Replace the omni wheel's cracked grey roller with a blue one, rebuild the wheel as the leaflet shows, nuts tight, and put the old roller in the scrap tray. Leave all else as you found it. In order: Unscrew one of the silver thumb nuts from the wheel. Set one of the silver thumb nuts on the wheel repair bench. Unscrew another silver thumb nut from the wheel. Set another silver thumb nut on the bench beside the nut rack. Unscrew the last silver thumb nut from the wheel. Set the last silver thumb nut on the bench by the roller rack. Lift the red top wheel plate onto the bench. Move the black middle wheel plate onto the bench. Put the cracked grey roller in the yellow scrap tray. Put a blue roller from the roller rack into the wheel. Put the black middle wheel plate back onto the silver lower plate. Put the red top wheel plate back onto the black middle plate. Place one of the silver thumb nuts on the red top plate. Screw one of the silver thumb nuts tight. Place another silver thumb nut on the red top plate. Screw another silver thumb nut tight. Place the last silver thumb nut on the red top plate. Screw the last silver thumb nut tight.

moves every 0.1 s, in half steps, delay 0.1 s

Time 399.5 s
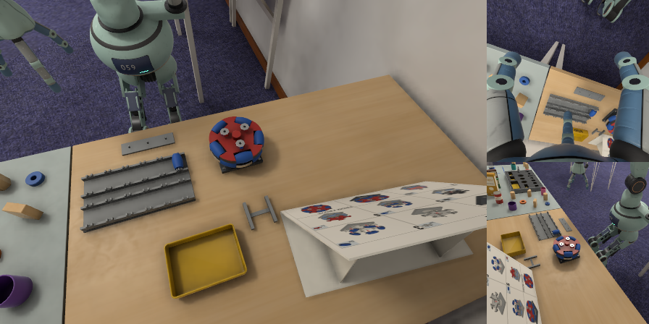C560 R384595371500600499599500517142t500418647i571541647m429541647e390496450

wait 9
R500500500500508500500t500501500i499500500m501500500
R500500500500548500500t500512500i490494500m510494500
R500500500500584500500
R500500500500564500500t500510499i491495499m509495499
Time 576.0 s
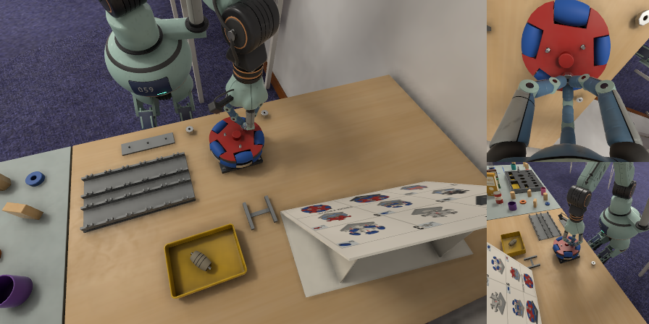C560 R505617351500600500473500596000t500491643i507504643m494503642e449512401

R500500500500474500500
R500500500500474500500
R500500500500474500500
R500500500500474500500
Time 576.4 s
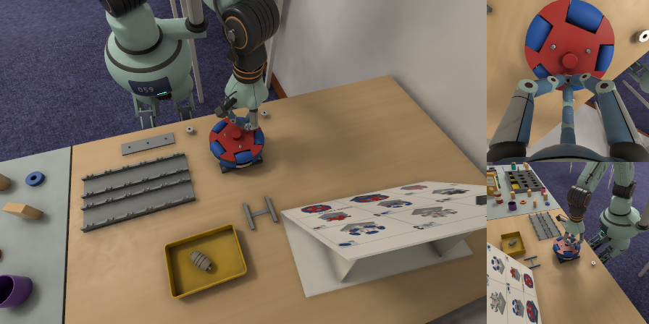C560 R505617351500600500457500590013t500486646i512507647m488507646e449512401

R500500500500474500500
R500500500500474500500
R500500500500484500500
hold
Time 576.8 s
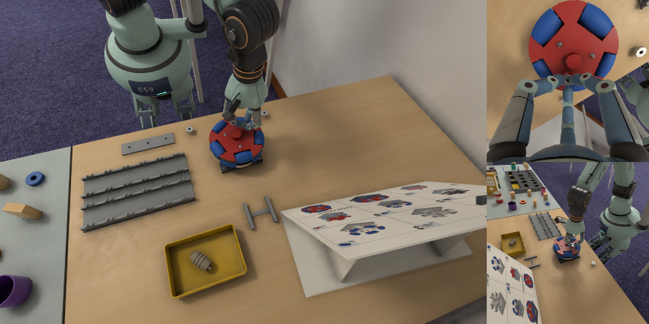C560 R505617351500600500440500580014t500485646i513507647m487507646e449512401

hold
R500508500
R500516500500508500500
R500512500500550500500
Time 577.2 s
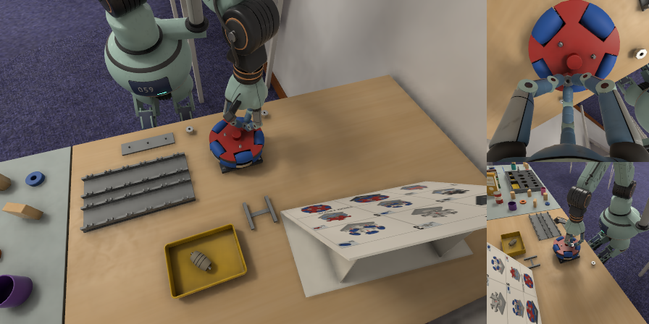C560 R505618351500600500440500580014t500485646i513507647m487508646e449513401

R500508500500596500500
R500508500500618500500i500501500
R500508500500622502500
R500508500500622502500
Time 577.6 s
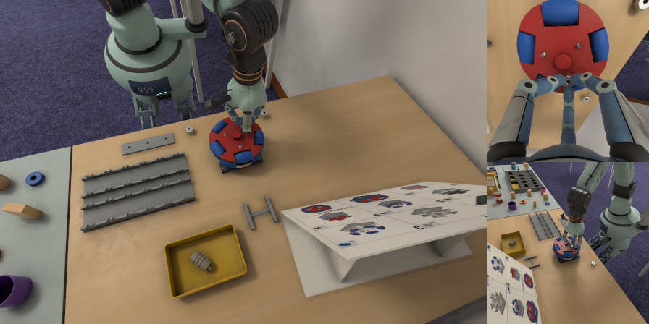C560 R505619351501600500504500600014t500485646i514507647m488508646e449513401

R500508500500622502500i499501500m498499502
R500508500500622502500t500499501
R500508500500622502500m498498502
R500506500500622502500i498501500
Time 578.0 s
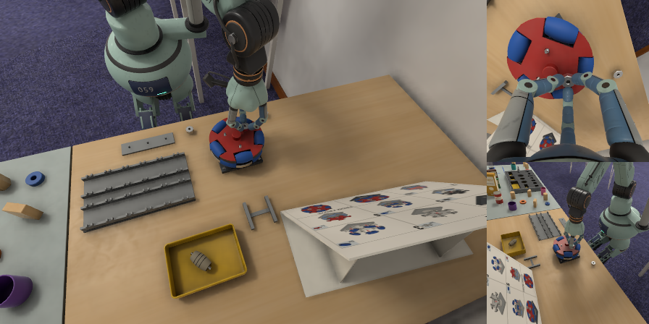C560 R505619351500600500581500559016t500485646i514507647m486508648e449513400

R500506502500624500500m500499500
R500506502500622500500m501499499
R500506500500622502500m502499498
R500506500500620502500t500501500
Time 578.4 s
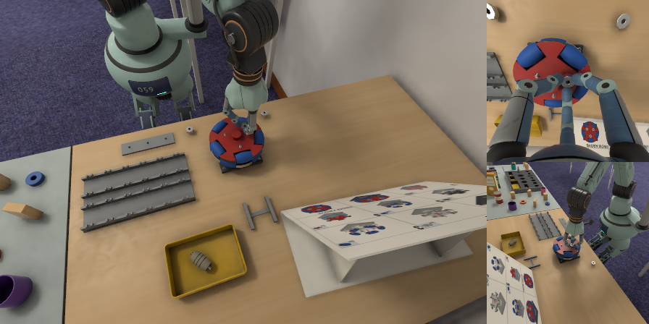C560 R505619351500600500596500473017t500484647i514507647m484507648e449513400

R500506500500620500500i498501500m503499499
R500506500498622500500m503499499
R500506500499624502500m504500498
R500506500500624502500t500501499
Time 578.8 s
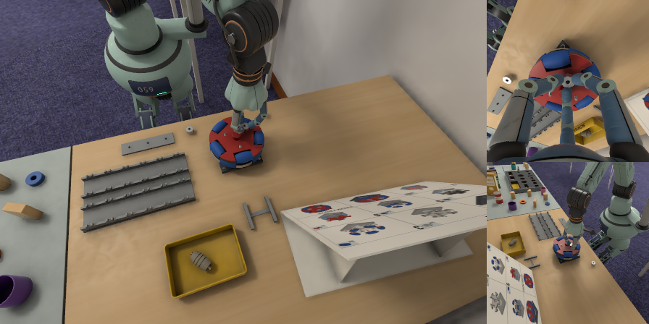C560 R505619351500600500539500408016t500484647i514508647m485507647e449513400

R500506500500622500500
R500506500498620500500t500501499i497501499m504499498
R500506500498622500500t500502500m504499499
R500506500500622500500
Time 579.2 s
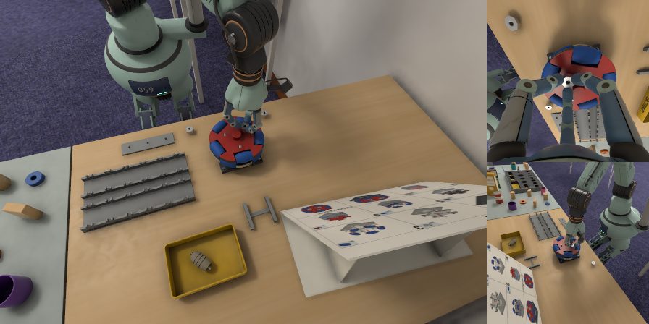C560 R505619351500600500452500412015t500484646i513508646m486508646e449513400

R500506500500622502500t500503499i495498498m505498498
R500506498500622502500t500505497i493495496m507496496
R500506498500620502500
R500506500500622500500i493496497
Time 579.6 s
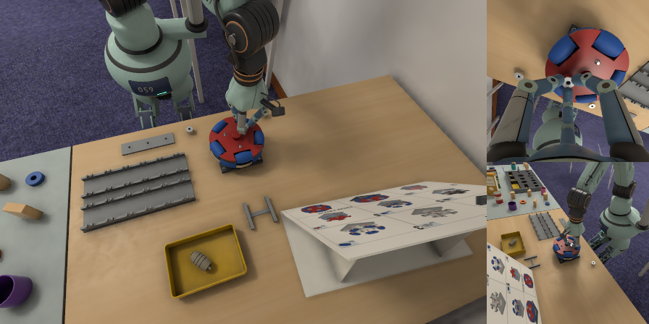C560 R505619351500600500400500494014t500485646i513507646m487507646e449513400

R500504500498614500500
R498496500500572502500m506497498
R500490500500520502500t500503499i495498498m504498498
R500492500500456500500t500499501i499500500m501500500
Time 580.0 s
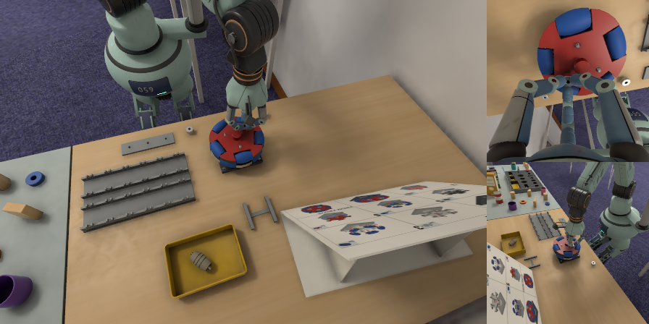C560 R505618351500600500411500546010t500488645i512506646m488506645e449513401

R500494500500406498500t500497501i501501500m499501500
R500500500502384500500t500496501i504502501m497502501
R500500500500380500500t500497501m497502501
R500500500500378498500t500498501i502502501m498501501
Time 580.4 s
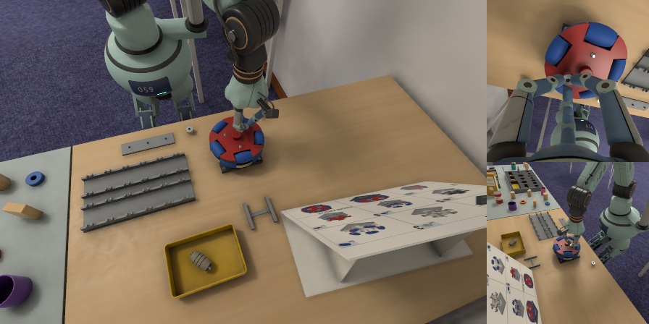C560 R505618351500600500402500479013t500485646i513507646m488507645e449513401

R500500500501380498500
R500500500502380500500t500504499i495497498m504497498
R500500500500378500500t500501500i499500500m499500500
R500500500500380500500t500506498i493496497m507496497
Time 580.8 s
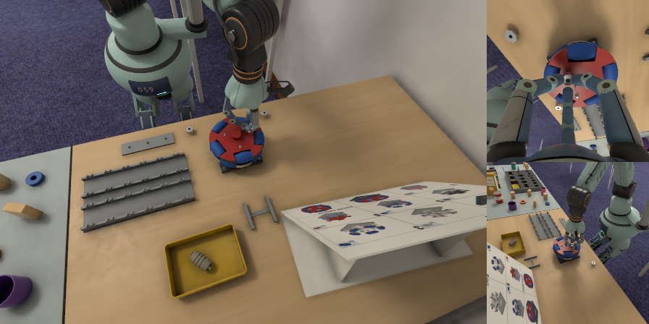C560 R505617351500600500456500410012t500486646i512507645m488507645e449513401

R500500500500382500500t500499500i502501501m498502501
R500500500502380500500t500498501m499501502
R500500500502380500500m497502502
R500502500501378498500t500499501
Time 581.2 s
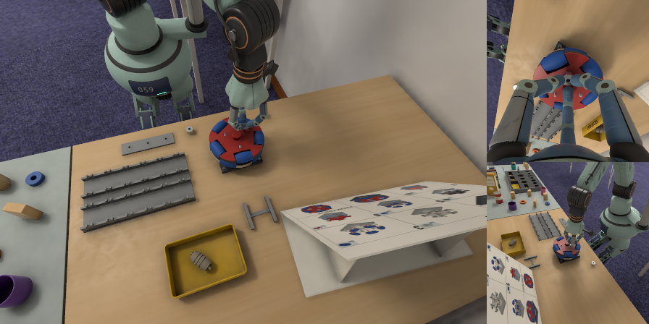C560 R505617351500600500543500409013t500485646i512507646m488507646e449513401

R500500500500380498500
R500500500500380500500
R500500500500382500500
R500500500502380500500
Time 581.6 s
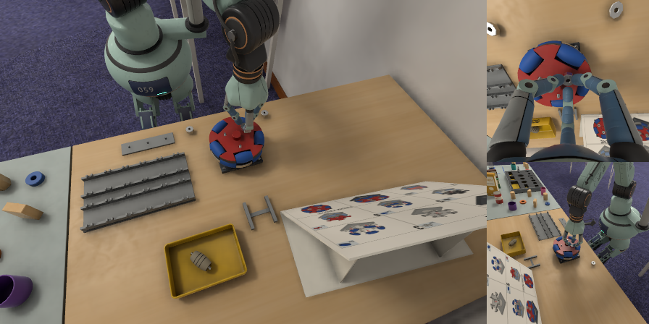C560 R505618351500600500597500477014t500485647i513507646m487508646e449512401

R500500500500380500500
R500500500500380500500
R500500500500378500500
R500500500501378498500
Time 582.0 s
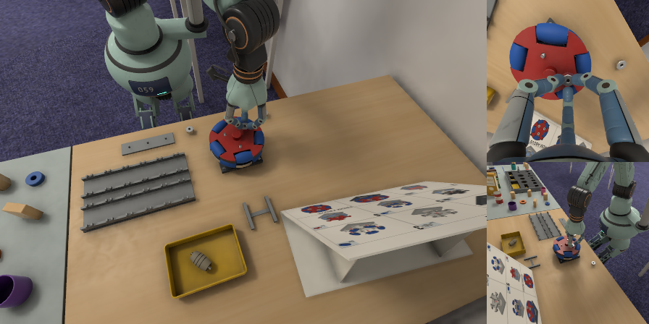C560 R505617351500600500579500562014t500485647i513507646m487508646e449513401

R500500500501380498500
R500500500500380500500
R500500500500380500500
R502500500500378498500
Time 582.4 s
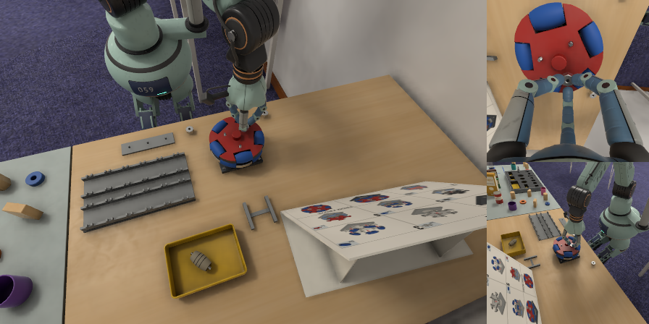C560 R505618351500600500501500600014t500485647i513507646m487508646e449513401

R500500500500386498500
R500500500500430500500
R500500500500476500500
R500500500500496500500
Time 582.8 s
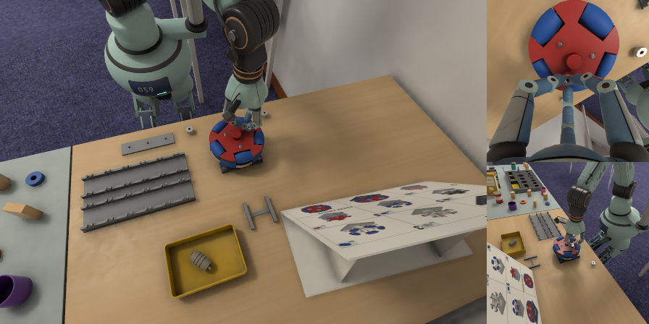C560 R505618351500600500440500580014t500485647i513507646m487508646e449513401

hold
R500502500
R500508500
R498514500500508500500
R498510500500550500500
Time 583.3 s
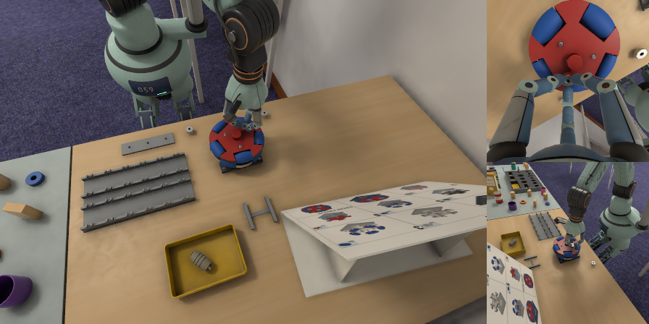C560 R505619351500600500441500580014t500485647i513507646m487508646e449513401

R498508500500596500500
R500508500500616502500
R500506500500620502500i499500501
R498506500500624502500m499499501
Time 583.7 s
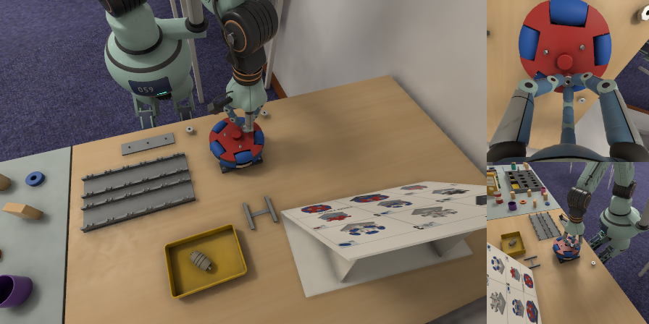C560 R506619351500600500504500600014t500485647i514507646m488508646e449513400

R498506500500622502500
R498506500500620502500
R498508500500622502500i499500500
R498508500500622502500m499498501
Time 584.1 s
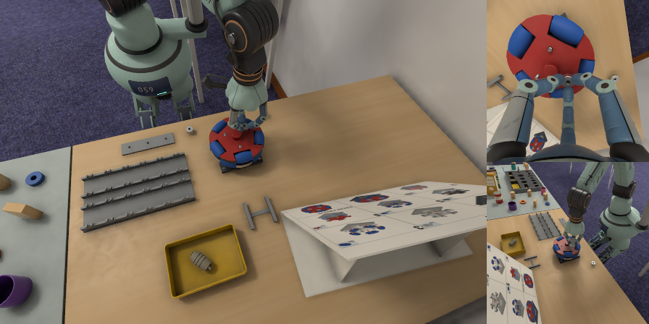C560 R505619351500600500574500567015t500485647i514507647m488508646e449513400

R500506500500622502500m498498501
R500506500500622502500i498500499
R498506500500622500500
R498506500500624500500
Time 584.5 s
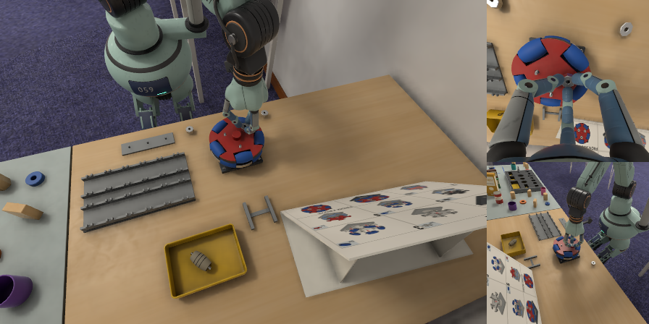C560 R505619351500600500599500484015t500485647i514508647m486507647e449513400

R500506500500624502500
R500506500500622502500m501500500
R500506500500620502500i497500499
R500506500500622500500m502500500
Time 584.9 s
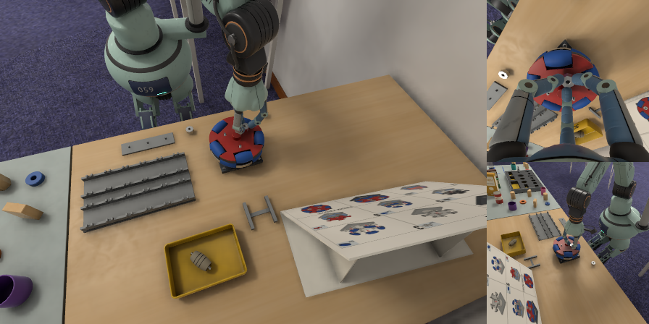C560 R505619351500600500539500408016t500485647i514508647m485507647e449513400

R500506500498622500500
R500506500499622502500
R500506500500620502500m502500499
R500506500500624500500i497499499m503500499
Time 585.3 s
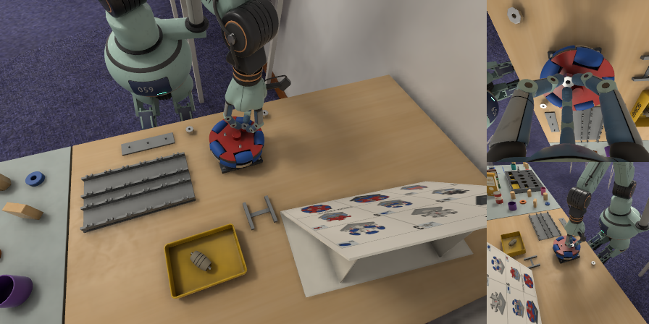C560 R505619351500600500463500407016t500485647i514508647m486507648e449513400

R500506500500624500500
R500506500500624502500m503501499
R500506500500622502500m503500498
R500506500499622502500t500501499
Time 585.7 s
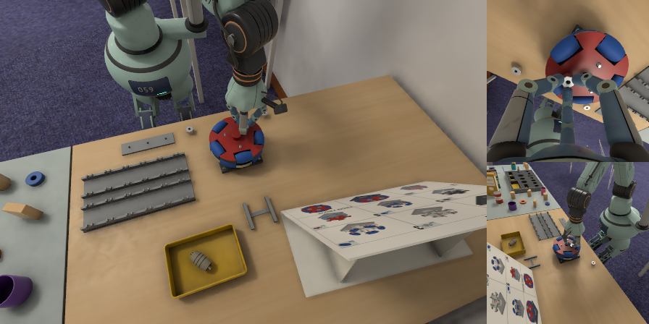C560 R505619351500600500404500472015t500485647i513508647m486507647e449513400

R498504499499614502500
R498498500500570500500m503500499
R498490500500518500500t500499500i499499498m501501499
R500492500500456500500
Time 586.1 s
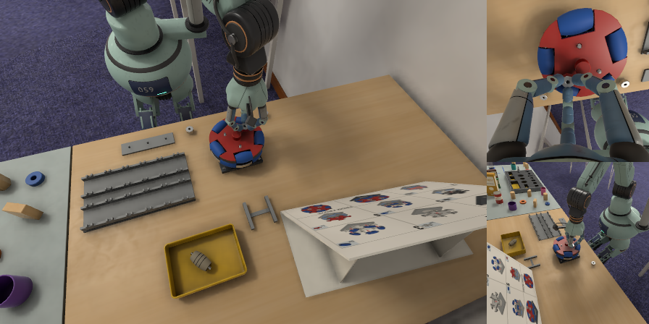C560 R505619351500600500411500545015t500485646i513508647m487508646e449513401

R500496500500406500500t500498500i502501500m498501500
R500500500500384500500m497501501
R500500500502380500500t500499500m498500501
R500500500502380500500i502501501
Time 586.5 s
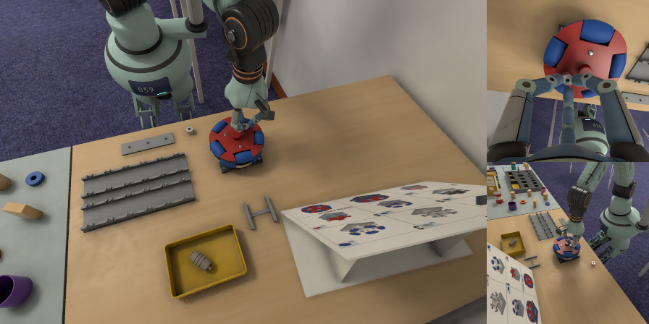C560 R505618351500600500402500480017t500483646i513508646m486509646e449513401

R500500500500380498500
R500500500500382498500t500504499i496497498m505497498
R500500500500380500500t500502500i499499500m502499500
R500500500502378500500t500505498i493496497m506496497
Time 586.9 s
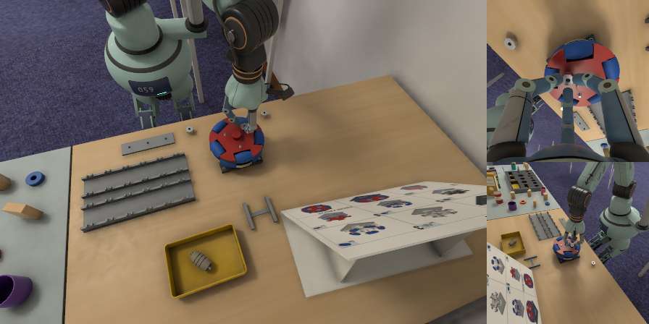C560 R505618351500600500455500411014t500485646i513507645m487507646e449512401

R500500500502380500500t500499501i502501501m499501501
R500500500500378500500t500505498i494497497m506496497
R500500500500380500500t500497501i503502501m497502501
R500500500502380500500t500499501i502501502m497501502
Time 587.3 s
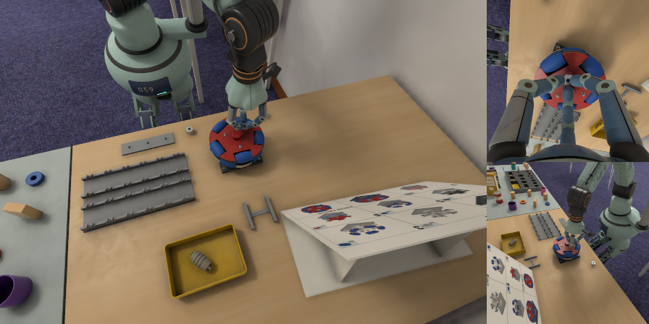C560 R505618351500600500532500405010t500486646i511506645m490506645e449512401

R500500498501380498500
R500500500500380498500m498501501
R500500500500380500500
R500500500500380500500
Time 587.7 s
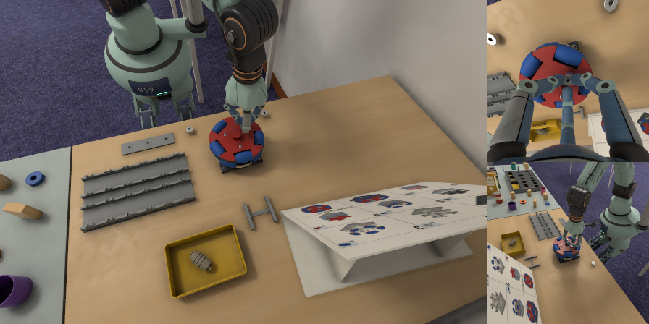C560 R505618351500600500594500466014t500485646i513507647m487507647e449512401

R502500500500380500500
R500500500500380500500
R500500500502378500500
R500500500502378500500
